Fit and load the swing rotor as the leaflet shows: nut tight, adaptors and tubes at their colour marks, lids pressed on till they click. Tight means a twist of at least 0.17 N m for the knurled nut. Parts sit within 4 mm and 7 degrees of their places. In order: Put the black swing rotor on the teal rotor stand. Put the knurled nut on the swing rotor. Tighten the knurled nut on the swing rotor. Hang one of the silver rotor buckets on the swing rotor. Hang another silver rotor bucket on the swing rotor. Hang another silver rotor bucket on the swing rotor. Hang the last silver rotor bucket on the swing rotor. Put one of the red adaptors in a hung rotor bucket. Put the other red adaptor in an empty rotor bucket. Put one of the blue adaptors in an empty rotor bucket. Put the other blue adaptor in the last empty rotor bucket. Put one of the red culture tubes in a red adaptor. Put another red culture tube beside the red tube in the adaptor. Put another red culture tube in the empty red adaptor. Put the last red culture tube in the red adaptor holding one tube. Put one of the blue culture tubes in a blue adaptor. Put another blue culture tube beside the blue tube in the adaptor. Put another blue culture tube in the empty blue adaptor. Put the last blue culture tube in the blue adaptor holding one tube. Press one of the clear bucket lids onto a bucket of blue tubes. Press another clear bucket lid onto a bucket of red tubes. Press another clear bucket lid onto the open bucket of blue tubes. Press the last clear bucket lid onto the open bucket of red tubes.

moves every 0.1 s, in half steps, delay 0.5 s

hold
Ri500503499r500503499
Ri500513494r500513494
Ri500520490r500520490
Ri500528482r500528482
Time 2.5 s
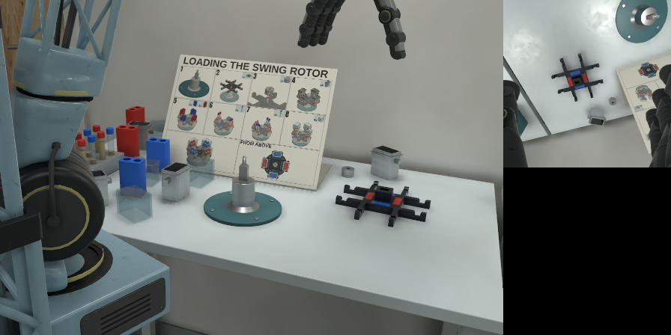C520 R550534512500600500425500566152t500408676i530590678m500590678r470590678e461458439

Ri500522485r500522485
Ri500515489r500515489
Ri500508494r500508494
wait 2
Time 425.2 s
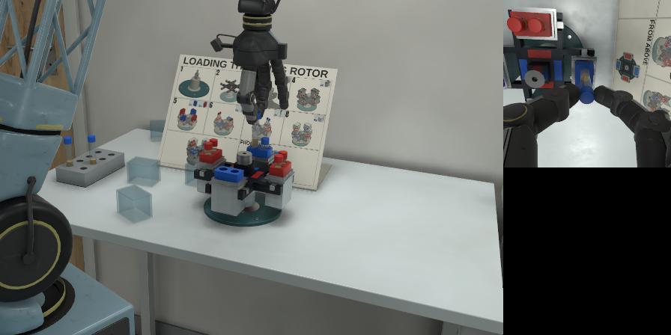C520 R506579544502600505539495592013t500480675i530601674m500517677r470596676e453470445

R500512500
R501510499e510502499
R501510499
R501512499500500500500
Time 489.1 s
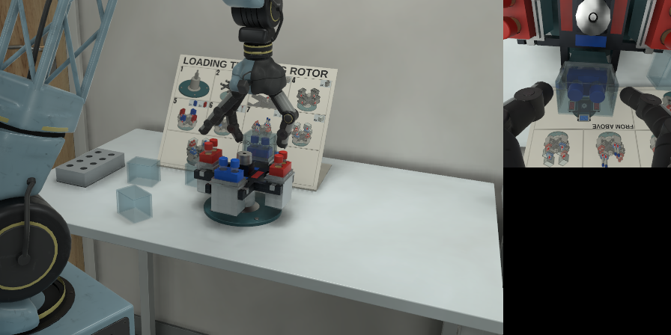C520 R509592543506600507408503539079t500448676i530623659m500550678r470623658e458471445

R500486500
R500474500
R500466500
R500460500
R500458500
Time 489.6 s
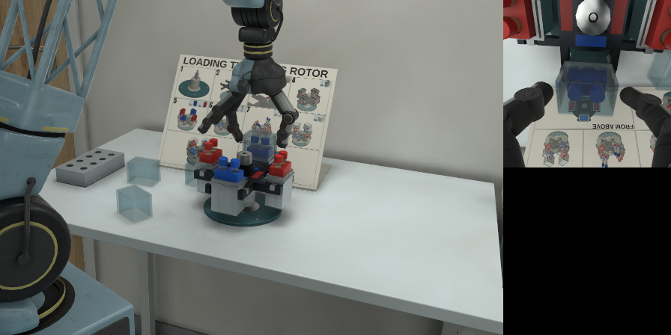C520 R509591543506600507408503539079t500448676i530625657m500550678r470624657e458471445

R500462500
R500472500
R500480500
R500486500
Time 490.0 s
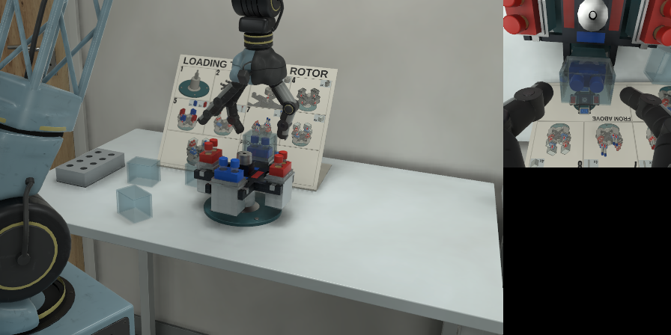C520 R509584543506600507408503539079t500448676i530625657m500550678r470624657e456470443

R499492499
hold
R500500500
hold
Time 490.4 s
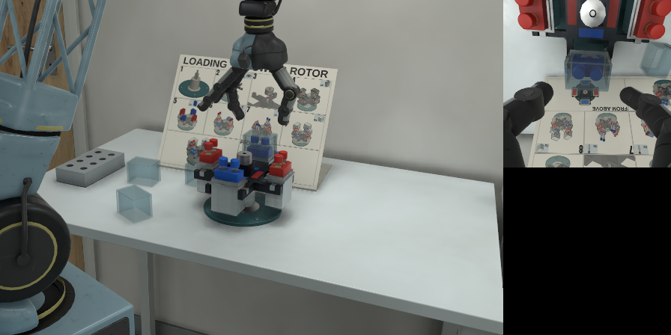C520 R509578543506600507408503539079t500448676i530625657m500550678r470624657e454469441

hold
Rt500494502i500495504m500506502r500496504
Rt500483503i500485511m500519503r500485511
Rt500467502i500478516m500527502r500474517
Rt500466498i500473516m500533498r500475515
Rt500477498i500478512m500524497r500479511
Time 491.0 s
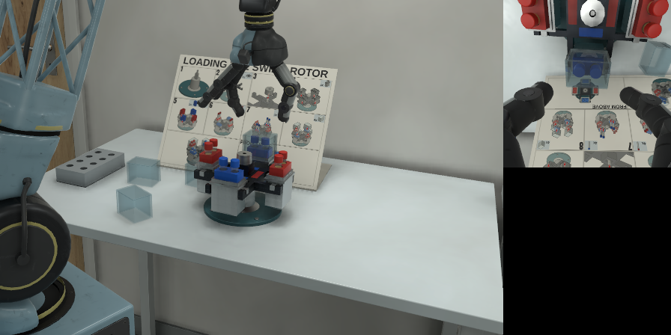C520 R509577543506600507408503539079t500448676i530625657m500550678r470624657e454469441

hold
Rt500494499
Rt500495499
Rt500499499i500497501m500498500r500497501
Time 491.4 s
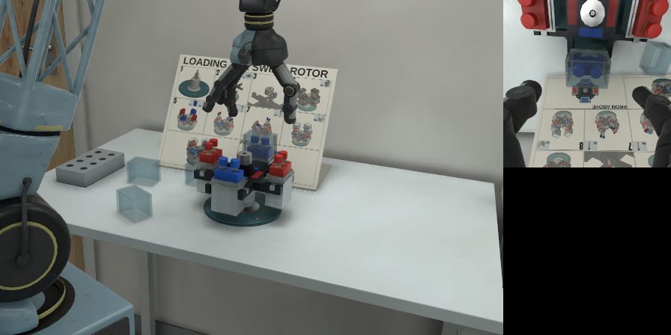C520 R509577543506600507408503539132t500421679i530605671m500576681r470602672e454469441

R496500501t500505499i500494500m500495500r500494500
R490500504499500501500t500509499i500491500m500492500r500491500
R483500508t500510499i500490500m500490500r500490500
R478500512499502501500t500510499i500490499m500490499r500490499
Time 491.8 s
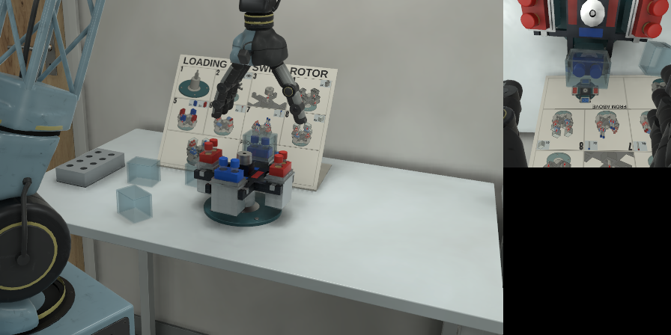C520 R509577543506600507408503539152t500408677i530591678m500590678r470591678e454469441

R468500515t500509500i500490500m500489500r500490500
R462502518498502504500t500507500i500489500m500489500r500489500
R458502519t500506500i500489500m500489500r500489500
R455502522498502504500t500506500i500489500m500489500r500489500
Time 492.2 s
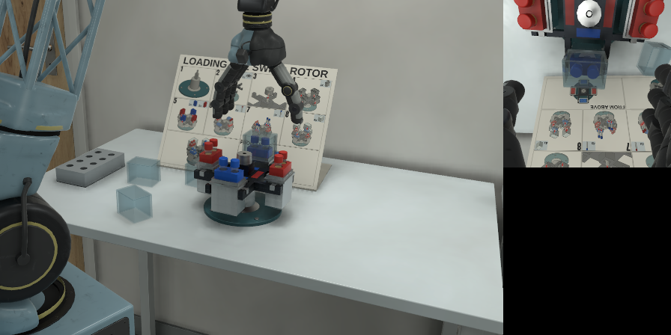C520 R507577543505600507408502539142t500416676i530582679m500581679r470582678e453469442

R452502522497502503500t500507500i500489500m500489500r500489500
R452502524497502503500t500508500i500489500m500489500r500489500
R452502524498502504500t500508500i500489500m500488500r500488500
R451502526498502504500t500509500i500489500m500488500r500488500
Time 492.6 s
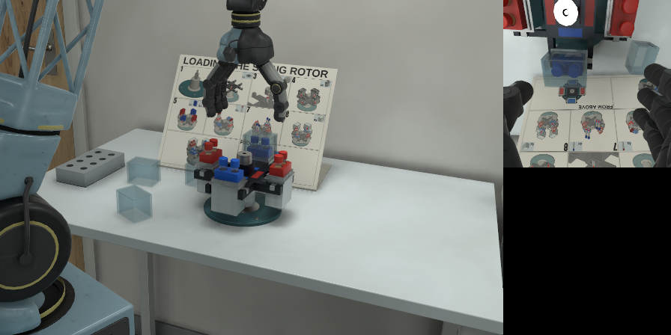C520 R499577547504600506409501540119t500425676i530569678m500568678r470569678e452470443

R452506524498502504500t500510500i500488500m500488500r500488500
R452512524498500504500t500510500i500488500m500489500r500488500
R458522522498500504500t500511500i500495500m500495500r500495500
R464534519498502504500t500510500i500495500m500496500r500495500
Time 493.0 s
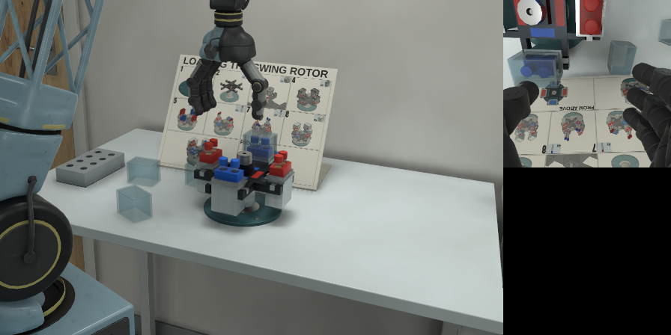C520 R489578552502600504409500542099t500433676i530556678m500555678r470555678e452470447

R471544515t500510500i500497500
R481548509t500510500m500498500
R489550502t500501500m500498500
R496550498500500500500t500503499i500497499m500497499r500497499
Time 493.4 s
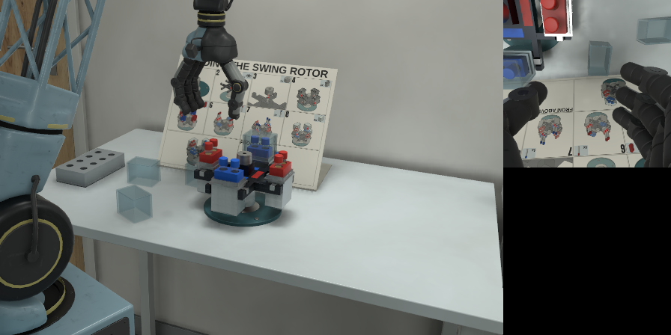C520 R479580557499600502410498543076t500443676i530543678m500542678r470542678e452472451

R501548499t500502500i500499500m500499500r500499500
R503544500t500501499
R500538500t500504499i500499500m500499500r500499500
R497532500t500502500i500501500m500501500r500501500
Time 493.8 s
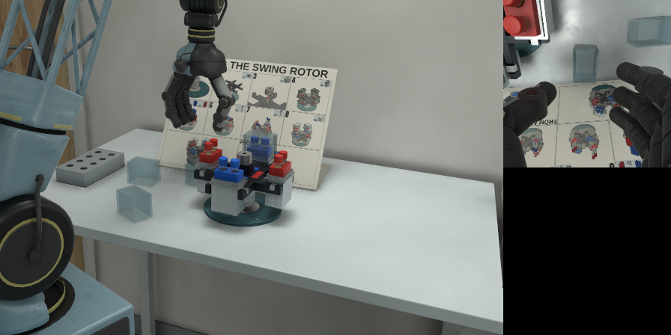C520 R474591560498600501410497543064t500453677i530541678m500541678r470540678e453474455

R500526500t500501500i500500499m500500499r500501500
R500522500t500502500i500501500m500501500
R500514500t500502500
R500510500
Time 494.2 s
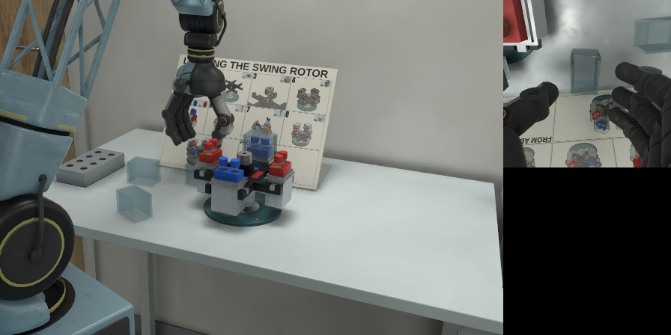C520 R474600560498600501410498543062t500454676i530540678m500540678r470539678e456476459

hold
hold
hold
R500500500
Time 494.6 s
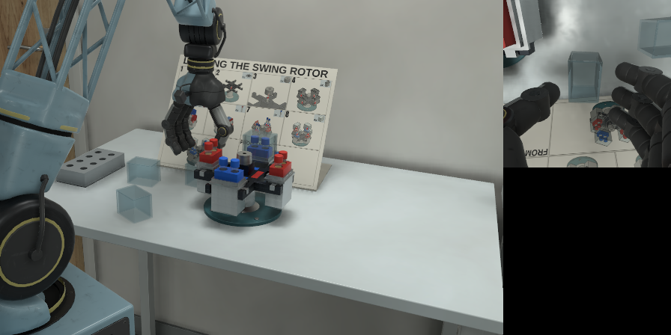C520 R474605560498600501410497543060t500456676i530540678m500540678r470540678e457477461

R501504499
R501508499
R500510500
R500512500
R500512500
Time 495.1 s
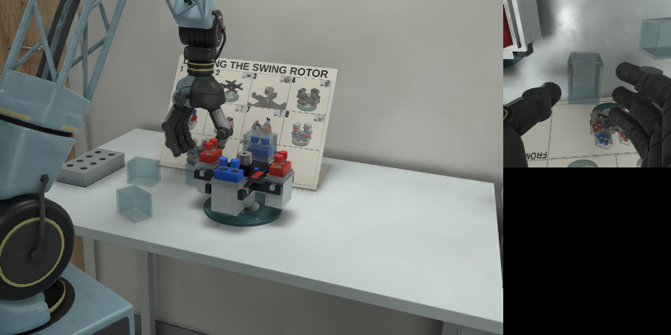C520 R474606560498600501410497543060t500457676i530540678m500540678r470540678e457477461

R501512499
R501510499
R500510500
R500510500
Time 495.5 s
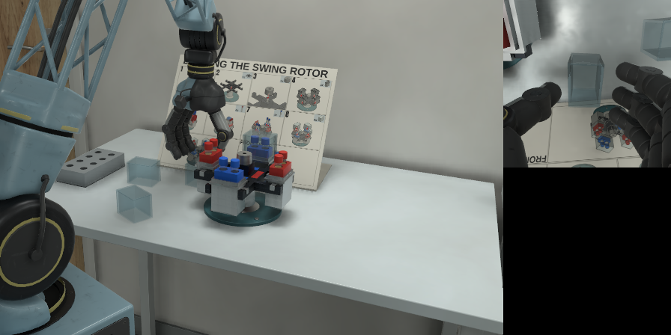C520 R474608560498600501410498543060t500457676i530540678m500540678r470540678e458478462

R500512500
R501510499
R500510500
R500512500
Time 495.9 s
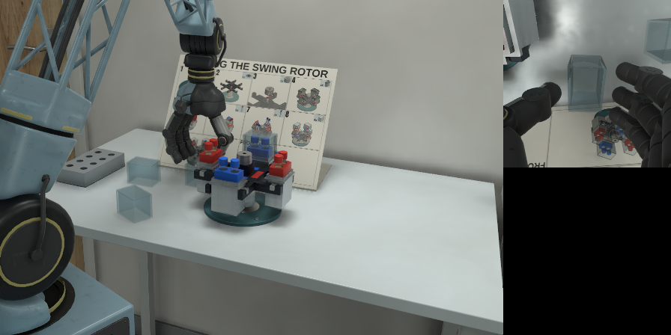C520 R474610559498600501410498543060t500457676i530540678m500540678r470540678e458478463

R500512500
R500508500
R500504500
hold
